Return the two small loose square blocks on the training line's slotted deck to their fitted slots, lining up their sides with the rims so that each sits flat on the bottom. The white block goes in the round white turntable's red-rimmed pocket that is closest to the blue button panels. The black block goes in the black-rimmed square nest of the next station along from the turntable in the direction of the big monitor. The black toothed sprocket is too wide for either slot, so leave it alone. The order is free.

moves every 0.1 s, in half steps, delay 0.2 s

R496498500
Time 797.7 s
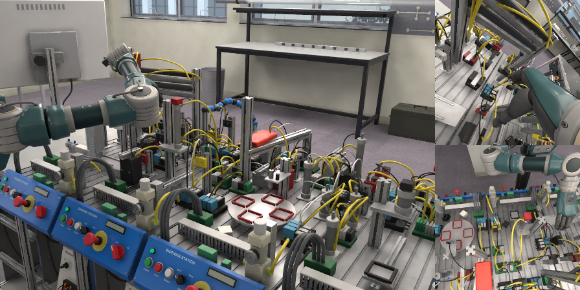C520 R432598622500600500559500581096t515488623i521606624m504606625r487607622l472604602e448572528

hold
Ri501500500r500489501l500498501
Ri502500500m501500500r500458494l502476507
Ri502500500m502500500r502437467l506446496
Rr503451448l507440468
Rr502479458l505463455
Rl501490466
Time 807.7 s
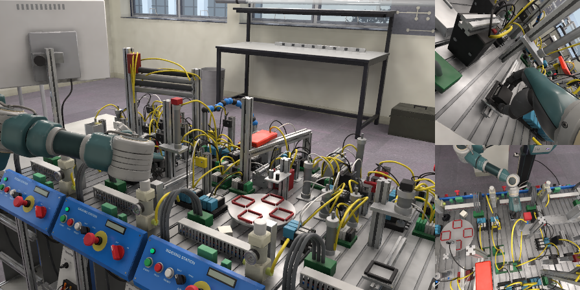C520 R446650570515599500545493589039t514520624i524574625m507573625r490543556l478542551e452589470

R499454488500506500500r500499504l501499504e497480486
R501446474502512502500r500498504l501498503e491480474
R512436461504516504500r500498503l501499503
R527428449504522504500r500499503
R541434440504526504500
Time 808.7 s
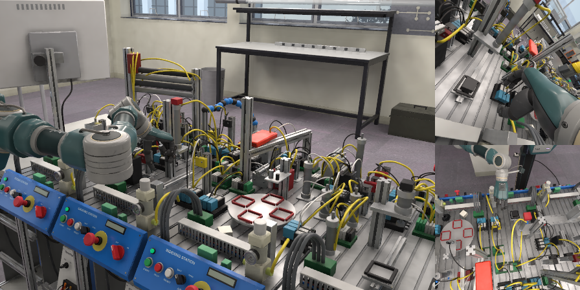C520 R458625551510600502569492572052t515513624i524580625m507581625r490540565l479538559e443580449

R582494430506534504500e470502458
R581500434506534506500e477504471
R583508438506534506500e483502479
R583514440506534504500e489500483
R581524444506532504500
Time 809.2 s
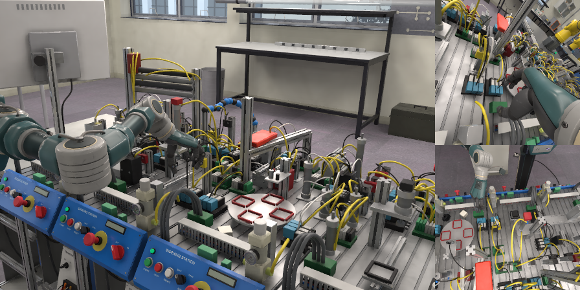C520 R480622533504600506588493547052t515513624i524580625m507581625r490540566l479539559e435580438

R579532446506530504500
R567548445506530504500
R551562444506530504500
R527574447504526504500
R506576454504524502500
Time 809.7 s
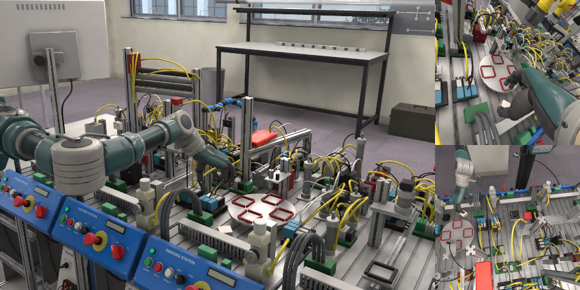C520 R502630517501599511598497518052t515513624i524580625m507581625r490540566l479539559e433579436

R494564462504518502500
R491546472502512502500
R493524484500506500500
hold
hold
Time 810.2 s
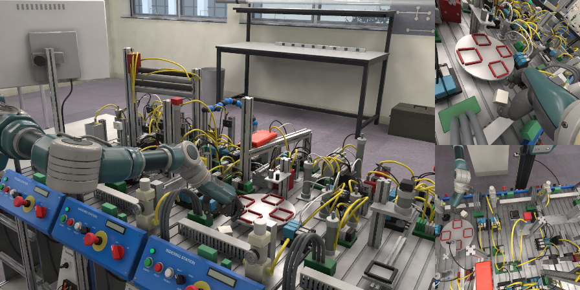C520 R505648506500599514600500499052t515513624i524580625m507581625r490540566l479539559e432578434

hold
hold
hold
R498498502
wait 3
R508510502494500500500
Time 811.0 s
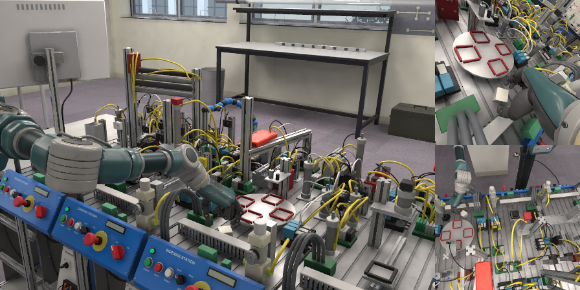C520 R505649505500599514600500498052t515513624i524580625m507581625r490540566l479539559e432578434

R518522505490502500500
R516530505490502500500
R508532502494500500500
R502526500
R500520498
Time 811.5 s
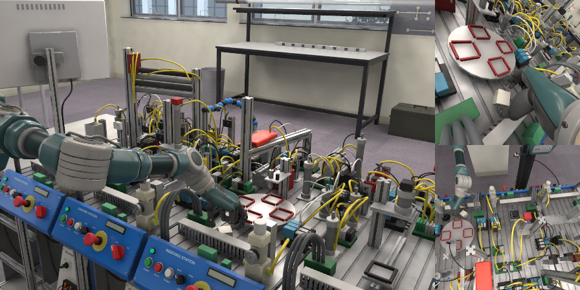C520 R508654506500600508600500498052t515513624i524580625m507581625r490540566l479539559e435579438

R498510498
R496502500
hold
hold
Rt500503500i500497500m500498500
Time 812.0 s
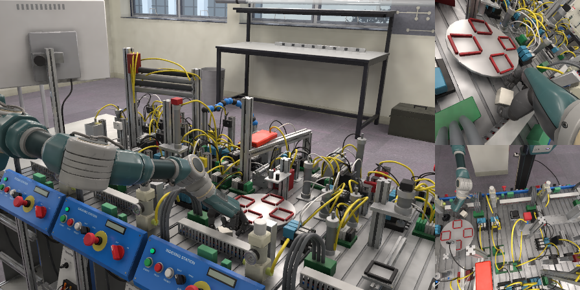C520 R509658506500600508600500498052t515513624i524580625m507581625r490540566l479539559e437580440

R498498500t500509500i500492500m500492500
Rt500512500i500488500m500488500
Rt500511500i500488500m500488500
Rt500499500i500495500m499500500
Rt500504499m499498499
Rt501517496i499495498m499493497r500500498l500500498
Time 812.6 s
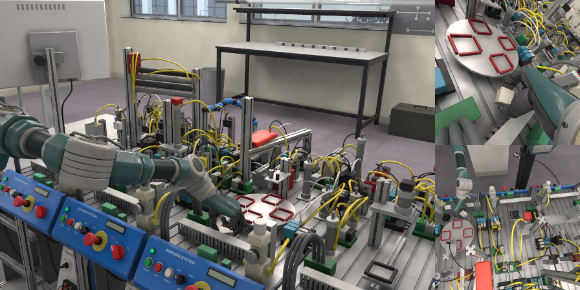C520 R509658506500600508600500498036t515520625i524569626m507572626r490540566l479539559e437580440

Rt502527493i498490497m500488496r500500497l501500497
R498496500t502528491i498487496m500486495r500500497
R498482500500504500500t502528492i498485496m500485495r500500497l501501498
R500466502500510500500r500500497l501501498
R502452502500520500500l500500498
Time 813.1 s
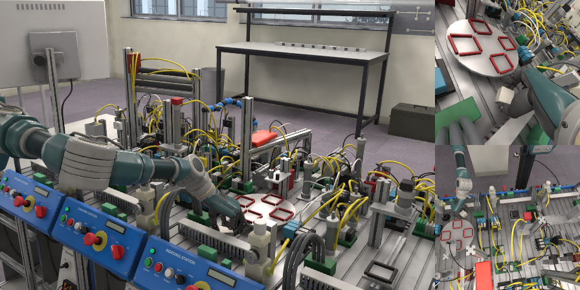C520 R509657506500600507600500498033t516523624i524569625m506572625r490540563l479539556e437580440

R506446504500530500500m499487496r500500497l500500498
R510448510498534500500
R515454515498536500500r500501497l500501498
R519462517500536500500
R525468515500536500500
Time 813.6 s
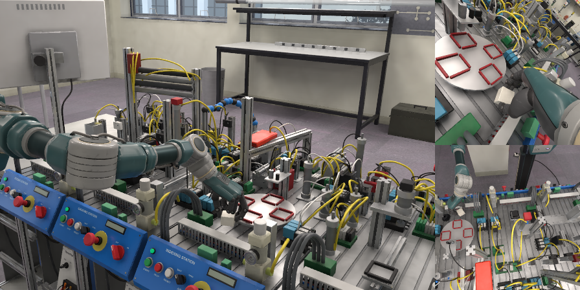C520 R511645507502600507597500474032t515522624i523569625m506570625r490540559l479540553e438580442

R529478517500536500500t502528491r500501499l500501499
R533490522500536500500
R537502526498536500500e537504570
R537508528498536498500r499501499e534502578
R535510528500532498500
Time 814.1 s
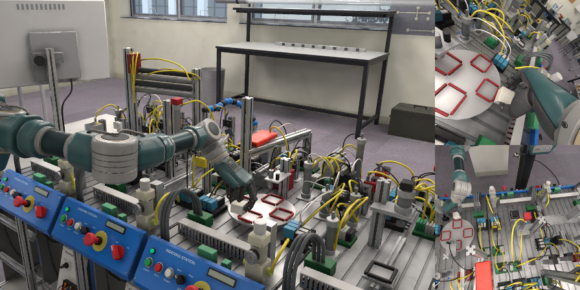C520 R520640513504600506582501443032t515522624i523569625m506570625r490542557l478542551e446582455

R529514523500528500500
R517508513500516500500
hold
R496498498500500498500
hold
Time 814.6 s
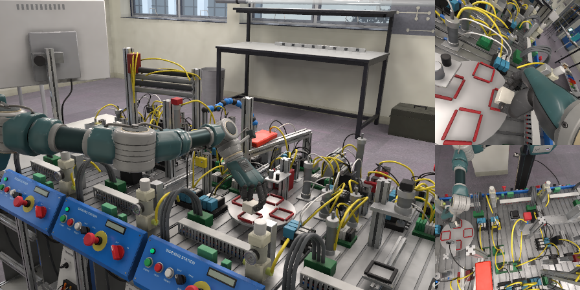C520 R528643518505600505567500426032t515522624i523569625m506570625r490542556l478542551e453583472

hold
R494506502500490500500
R490512502500480500500
R490514498500482498500
R494514498500488498500
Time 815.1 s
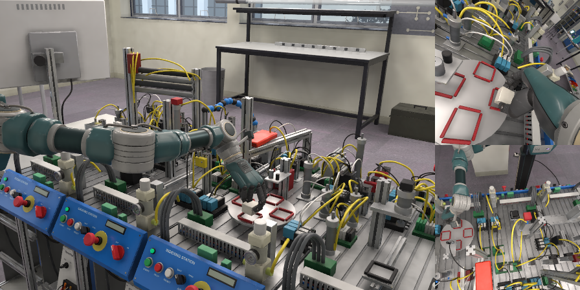C520 R527644519505600505570500429032t515522624i523569625m506570625r490542556l478542551e453584471

R496514500500494500500
R496512500
R496506500
hold
hold
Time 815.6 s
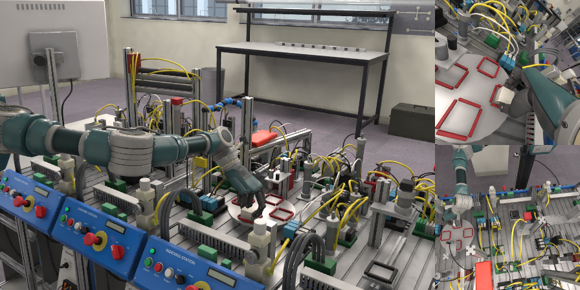C520 R526648518505600505576500435032t515522624i523569625m506570625r490542556l478542551e452584468

R498500498t502521494i499489497m500490497r500501500
Rt500507499i500496499m500497499
Rt500499500i500501500m500501500r500499500
Rt500499500i500502500r500499500
R498496500t500499500i500502500m500502500
R498492498t500499500i500502500m500503500
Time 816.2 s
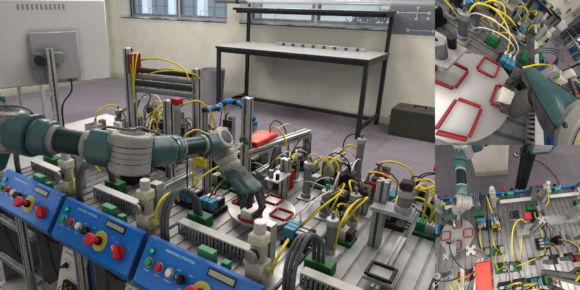C520 R527648518505600505576500435035t515520624i524569625m506571625r490542556l478542551e452585468

R498476498t500496500i500506500m500506500r500500501l500499501
R496458496t500494500i500508500m500507500r500498503l500500503
R490444492r500499506l501498505
R485436485t500498500m500502500r500499504l501499503
R477422473l501498503
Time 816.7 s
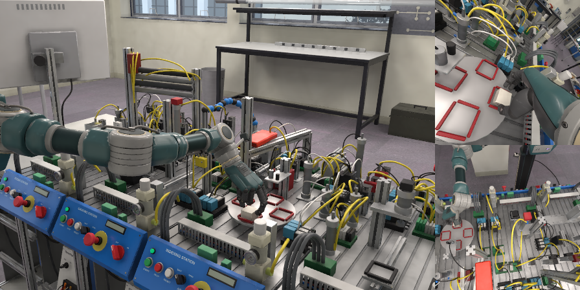C520 R527642517505600505576500435048t515515624i524578625m506579625r490540558l478541553e451583466

R470414462r500500502l501499503
R470424464
R477444475r500500502l500500502
R487470489r500500502
R494488498r500500502l500500501
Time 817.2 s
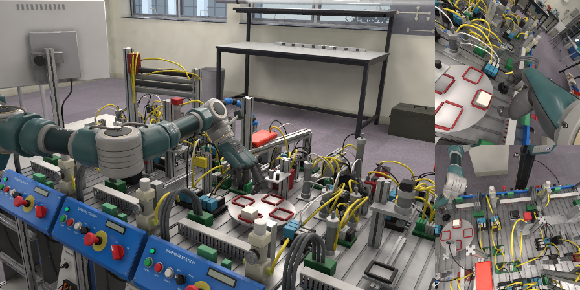C520 R521624510505600506576500435051t514514624i524579625m506580625r490540563l479539558e448580458

hold
hold
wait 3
R496500498
hold
hold
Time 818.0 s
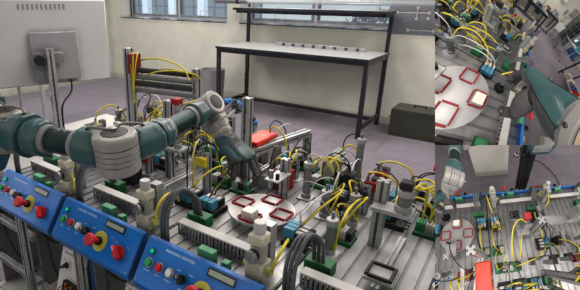C520 R520620509505600505576500435051t514514624i524579625m506580625r490540566l478539560e447580456

hold
hold
hold
hold
hold
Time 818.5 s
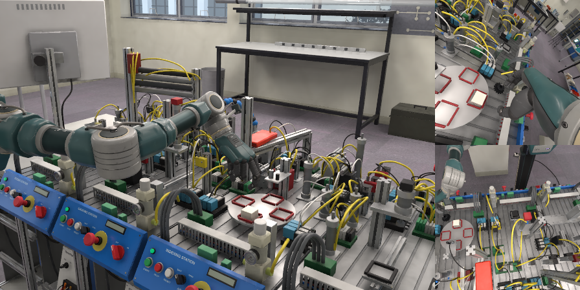C520 R520620509505600505576500435051t514514624i524579625m506580625r490540566l478539560e447580456

hold
hold
hold
